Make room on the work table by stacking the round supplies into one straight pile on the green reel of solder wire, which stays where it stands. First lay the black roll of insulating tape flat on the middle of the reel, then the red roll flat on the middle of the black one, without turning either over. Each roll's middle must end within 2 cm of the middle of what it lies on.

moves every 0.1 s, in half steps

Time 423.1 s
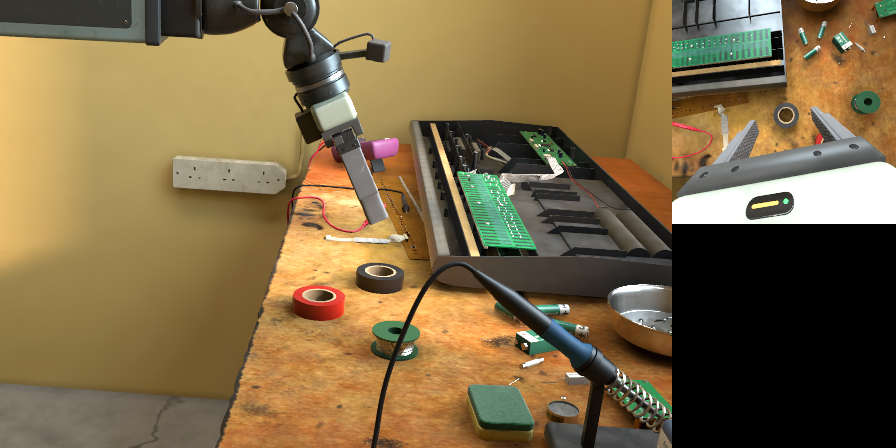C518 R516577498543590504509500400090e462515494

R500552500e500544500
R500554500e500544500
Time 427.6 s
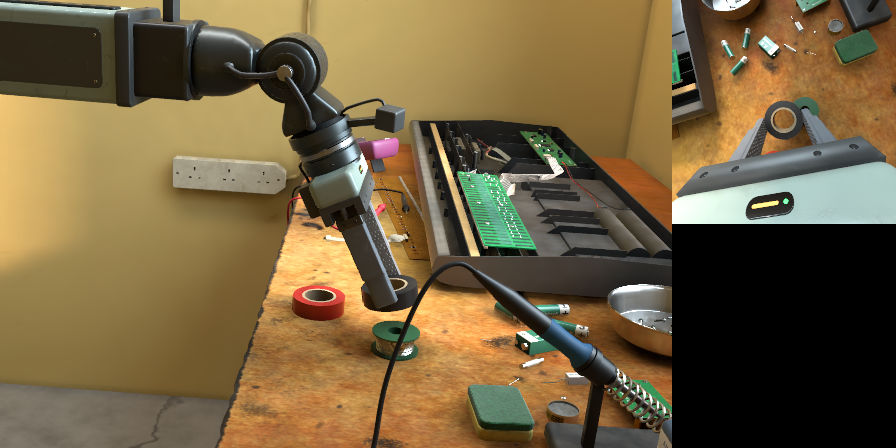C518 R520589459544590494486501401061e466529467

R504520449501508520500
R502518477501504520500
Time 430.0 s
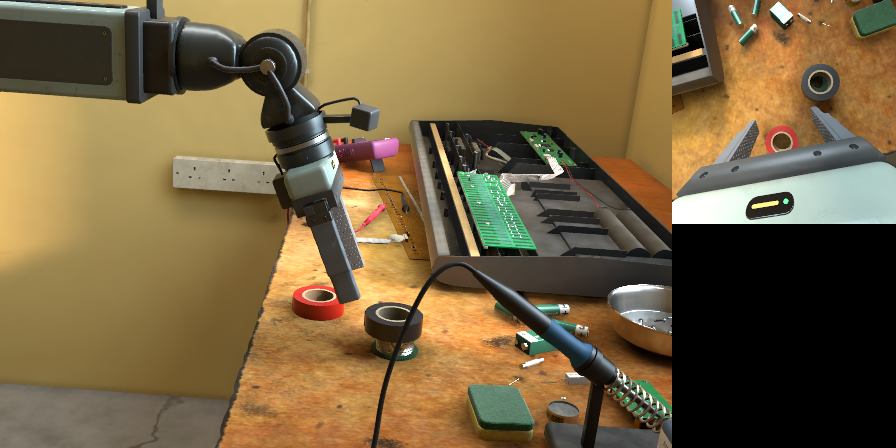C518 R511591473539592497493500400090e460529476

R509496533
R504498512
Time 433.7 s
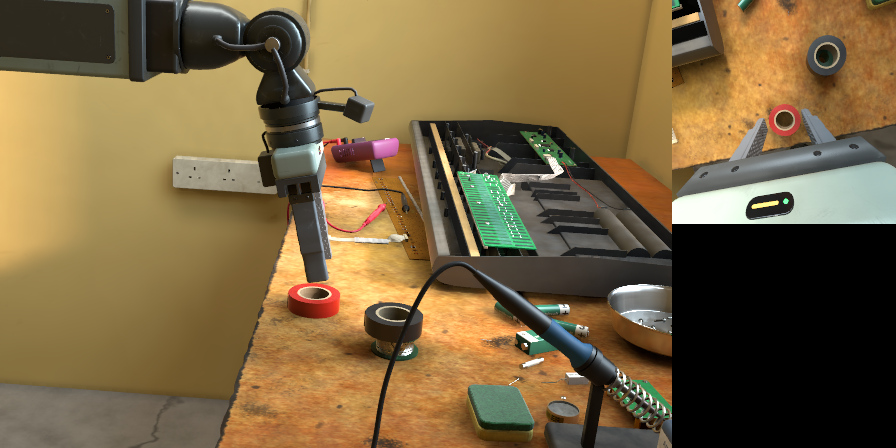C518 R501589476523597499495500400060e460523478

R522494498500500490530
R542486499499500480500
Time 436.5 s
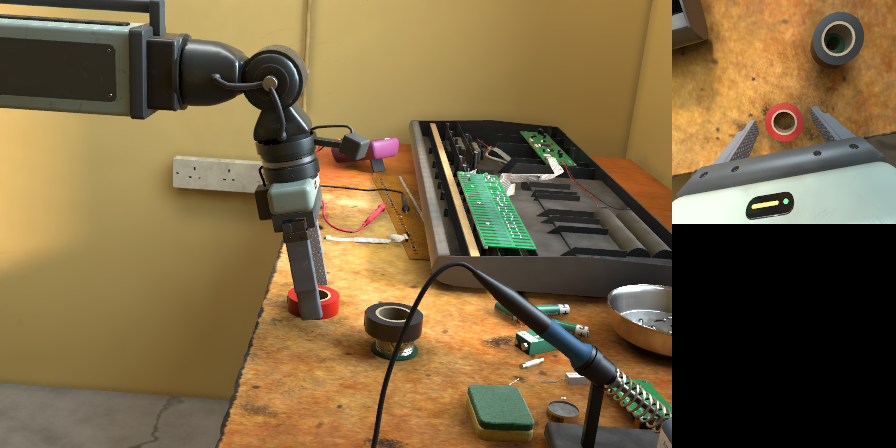C518 R499599476521598499495500400090e460534479

hold
R500500500500500500460
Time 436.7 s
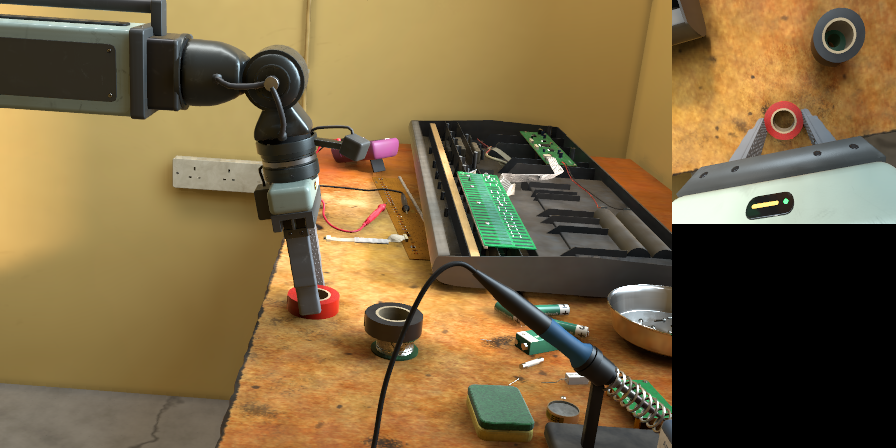C518 R499599477520598499495500400059e461534479

R500500500500500500490
R500500500500500500490
R500500500500500500490
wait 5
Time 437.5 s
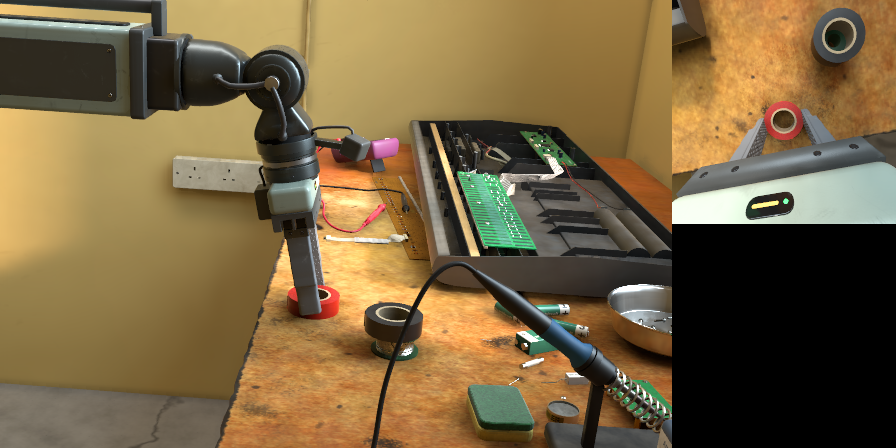C518 R499599476520598499495500400059e461534479

R500496500
R500482500e498482498
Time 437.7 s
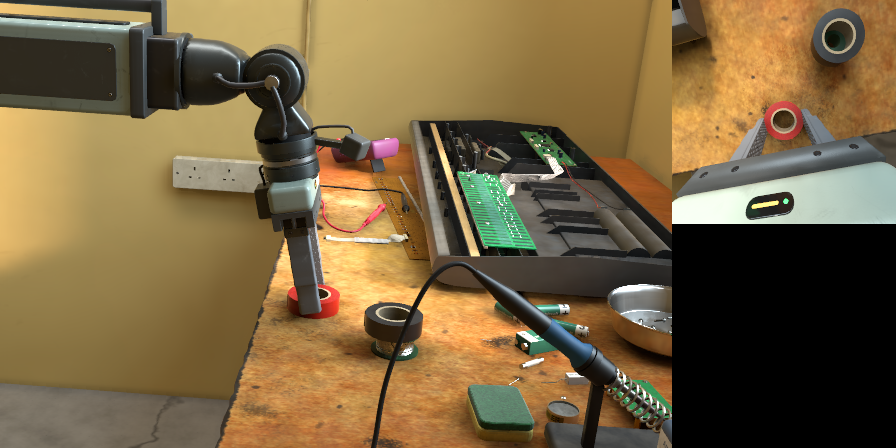C518 R499599476520598499495500400059e461533479

R500464500e498466498
R500454500e498456500
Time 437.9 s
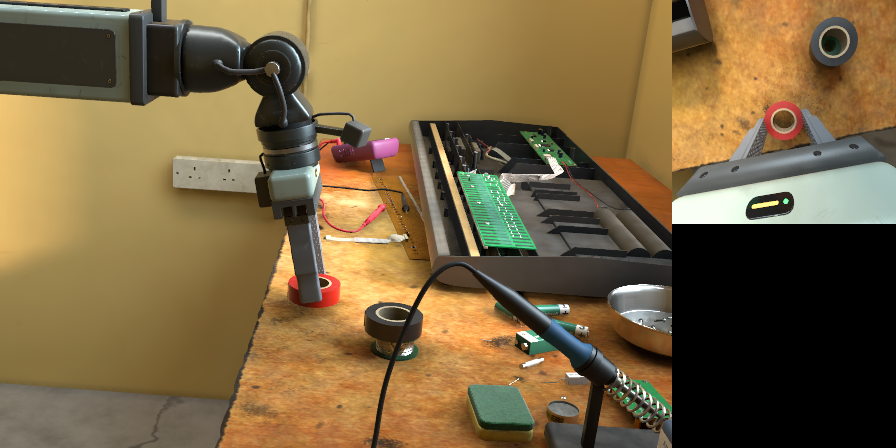C518 R499594476520598499495500400059e461530479

R500456500e498458500
R500468500e498468500
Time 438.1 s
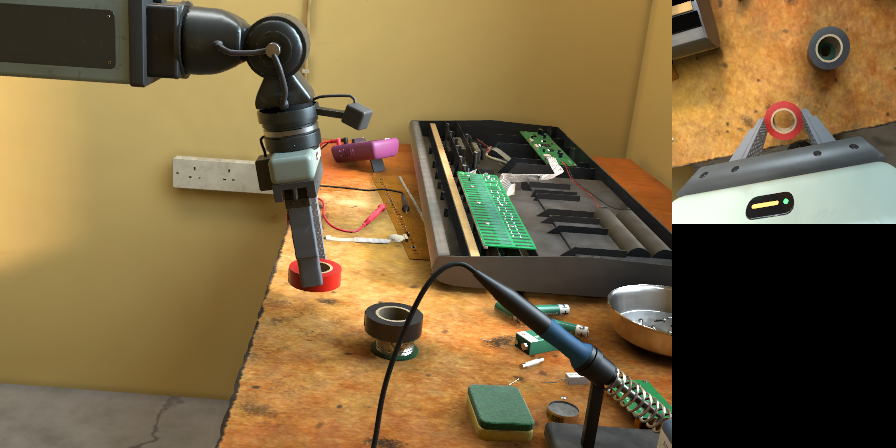C518 R499590476520598499495500400059e461525479

hold
R500498500
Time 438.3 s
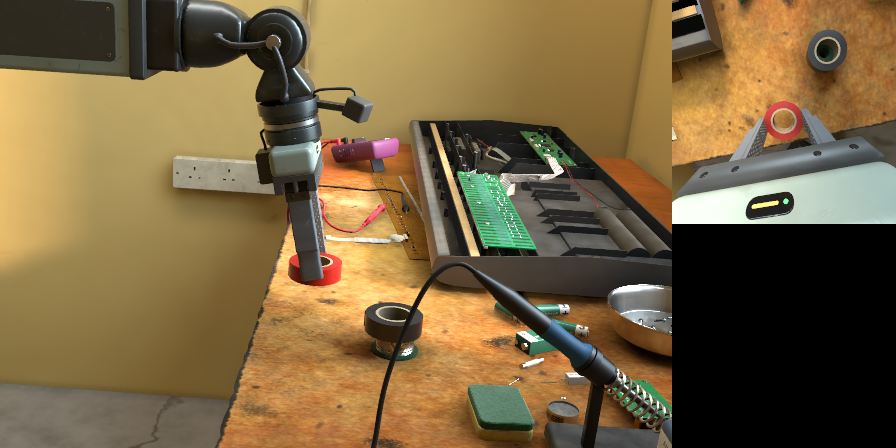C518 R499589476520598499495500400059e461523479

hold
hold
hold
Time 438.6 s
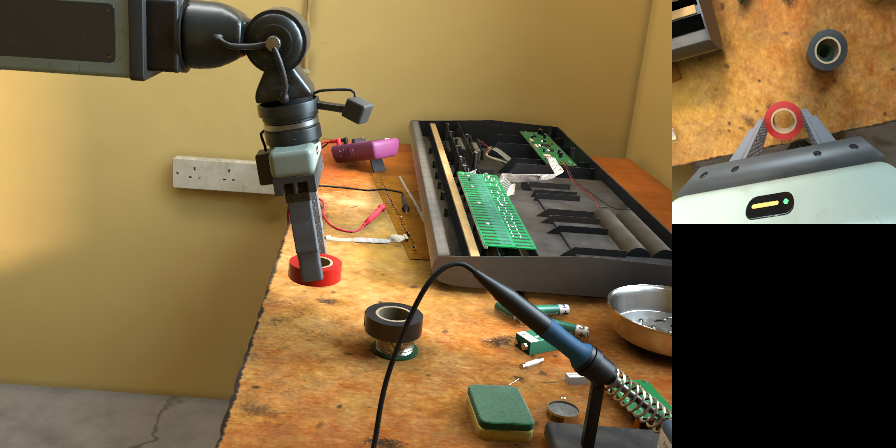C518 R499589476520598499495500400059e461523479

R514492486500502488500
R533486468498506478500
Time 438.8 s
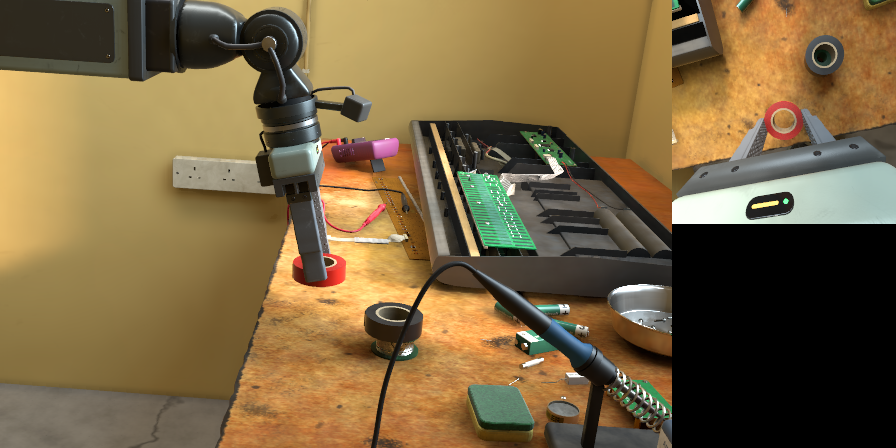C518 R501588474526597499494500400059e460523478

R550482443498510474500
R561482425496512476500
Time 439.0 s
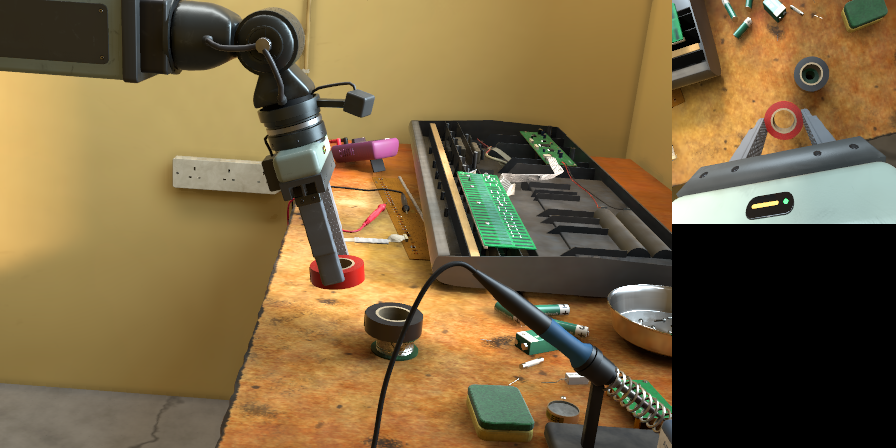C518 R507586468534594497490500401059e459523474

R568488418498512486500
R571498424500512498500
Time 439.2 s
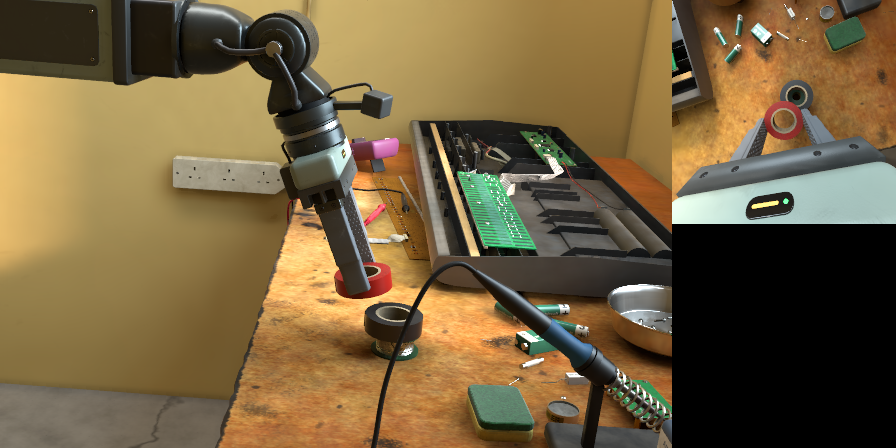C518 R515585459537593495486501401059e463523468

R555508442500510512500
R533514464501506520500
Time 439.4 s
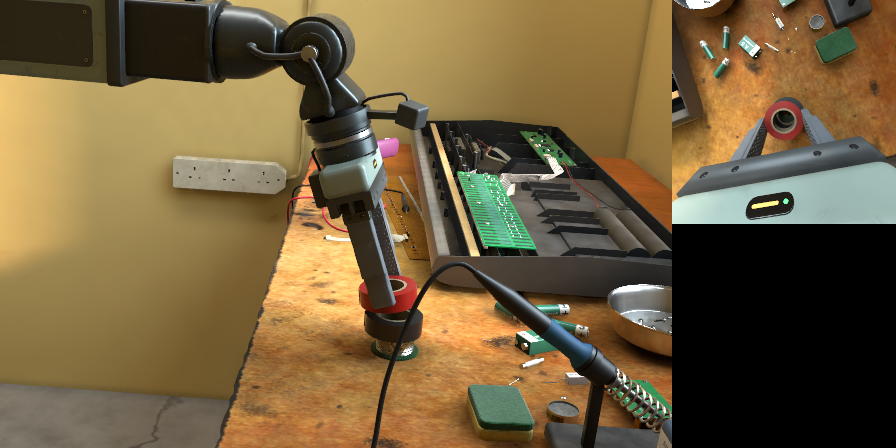C518 R520587454531595494482500402059e472523463

R514514486503502520500
R505510495502500514500
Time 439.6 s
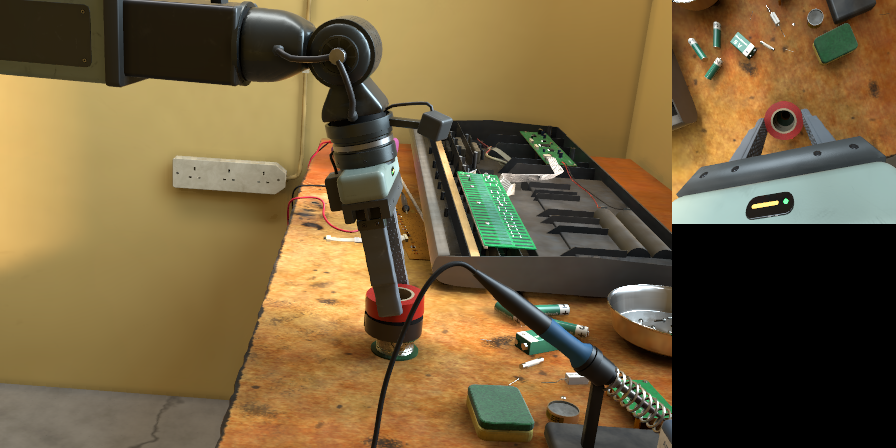C518 R521588453525597496482500402059e479523461

R500506500502500510500
R500502502501500506500
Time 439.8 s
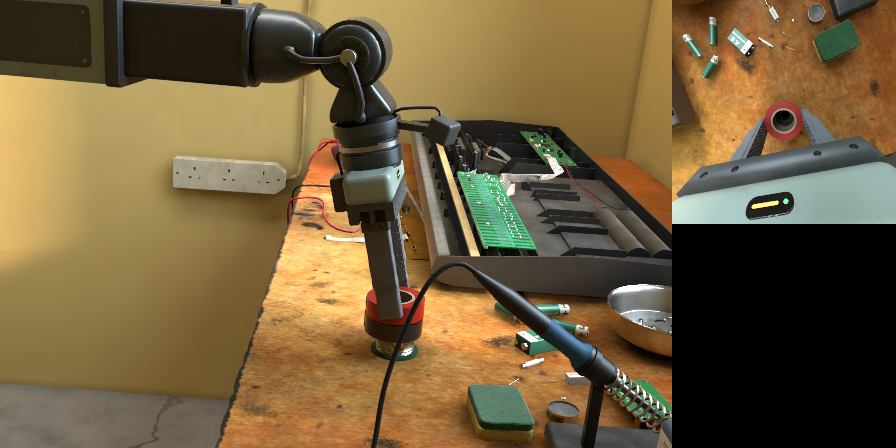C518 R521589453522598496482500402059e482523460

hold
R500500500
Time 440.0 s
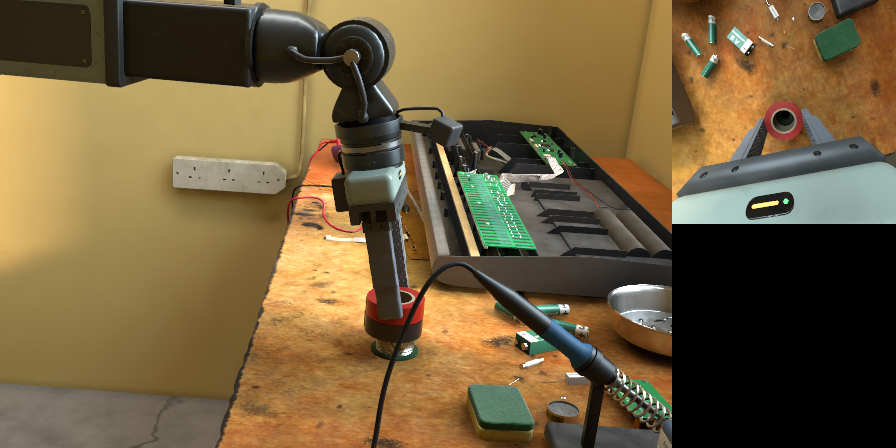C518 R521589453521598496482500402059e482523460

hold
hold
R500500500500500500531
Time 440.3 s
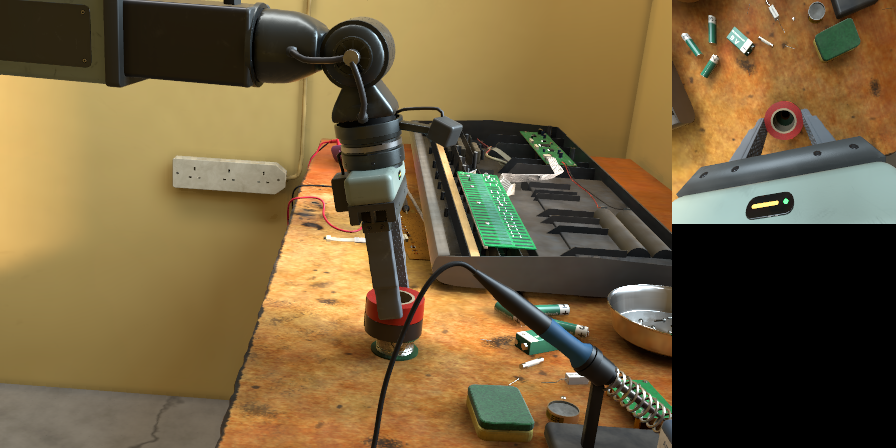C518 R521589453521598496482500402059e482523460

hold
hold
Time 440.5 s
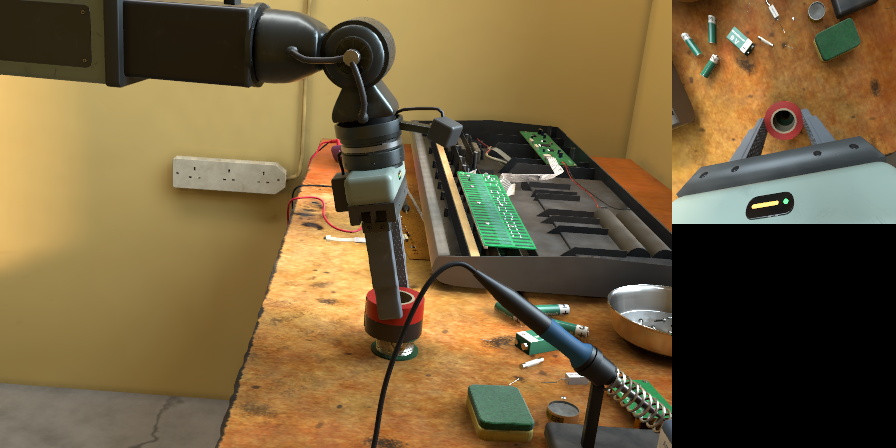C518 R521589453521598496482500402059e482523460

hold
hold
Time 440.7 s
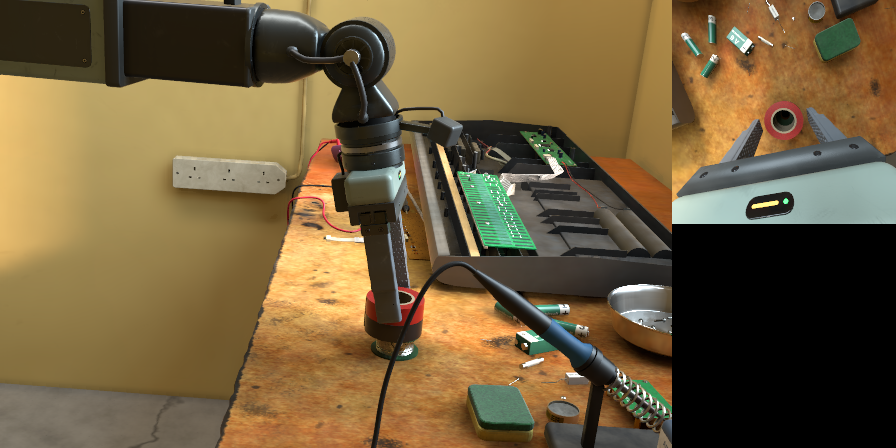C518 R521589453521598496482500402090e482523460

hold
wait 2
R484500503
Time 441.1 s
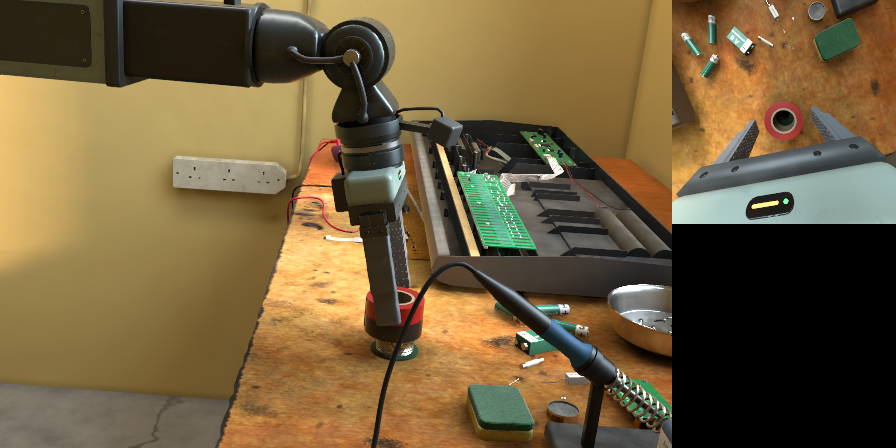C518 R521589453521598496482500402090e482523460

R457500509
R433498513
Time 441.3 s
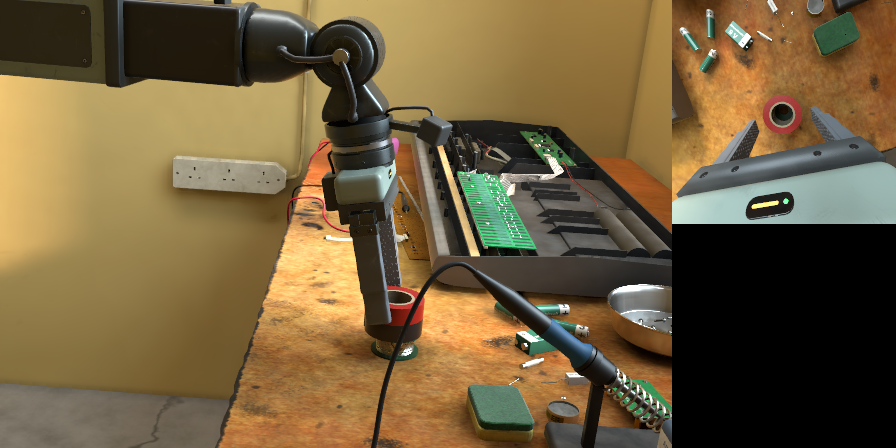C518 R517589453521598496482500402090e478523461

R417500515
R419500515
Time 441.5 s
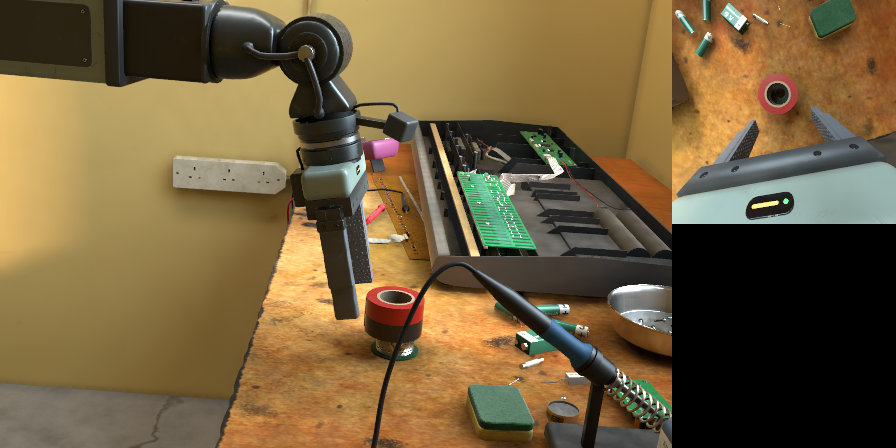C518 R508589455521598496482500402090e469523463

R431500513
R455500509
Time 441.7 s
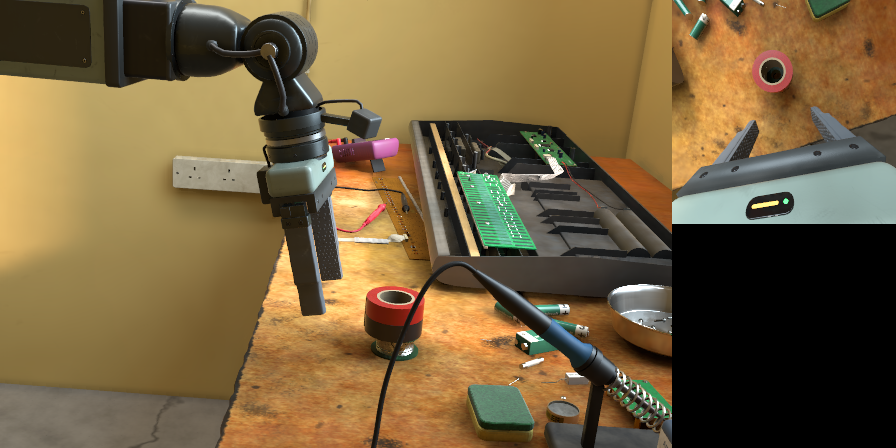C518 R500589456522598496482500402090e461523464

R480500503
R496500501
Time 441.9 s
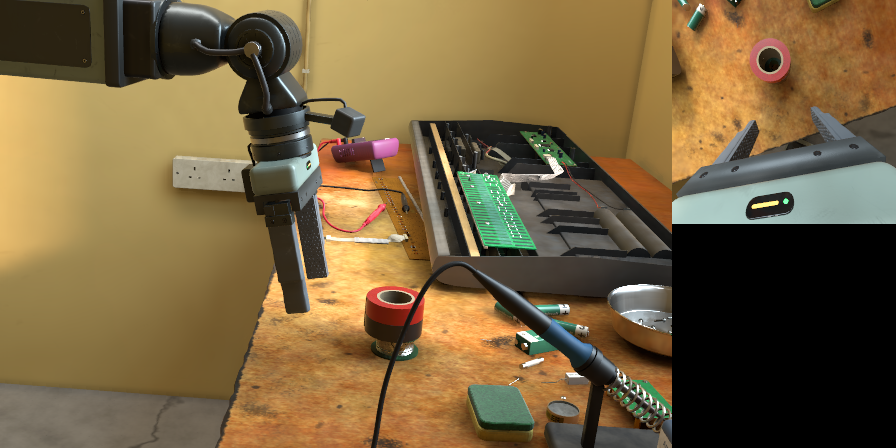C518 R498589457522598496482500402090e459523464

hold
hold
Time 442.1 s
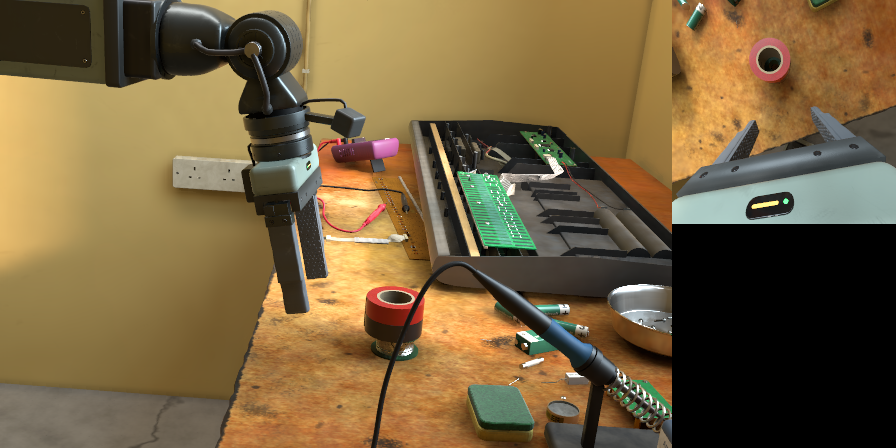C518 R498589457521598496482500402090e459523464

hold
hold
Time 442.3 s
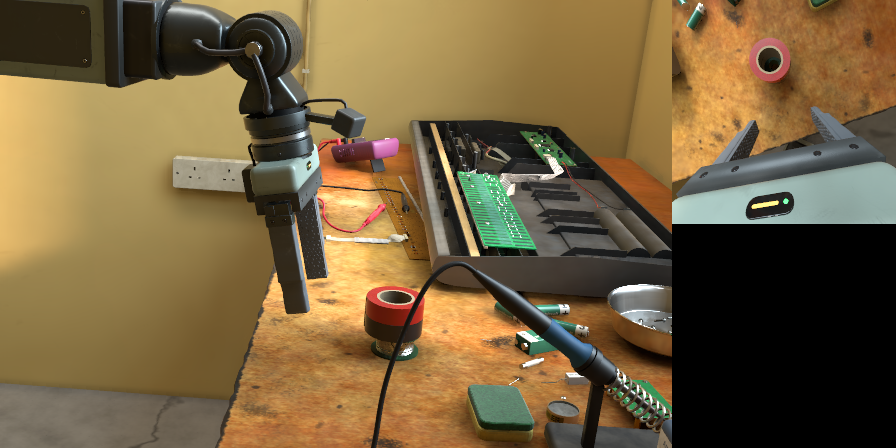C518 R498589457521598496482500402090e459523464

hold
hold
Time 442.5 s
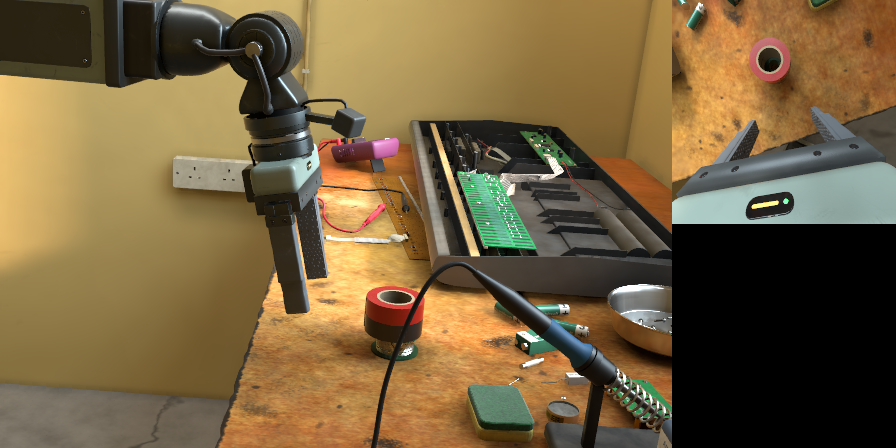C518 R498589457521598496482500402090e459523464

hold
hold
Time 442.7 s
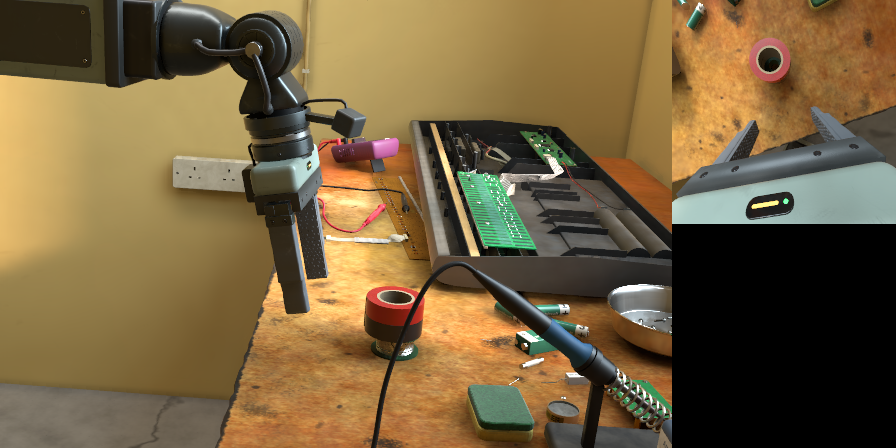C518 R498589457521598496482500402090e459523464

done
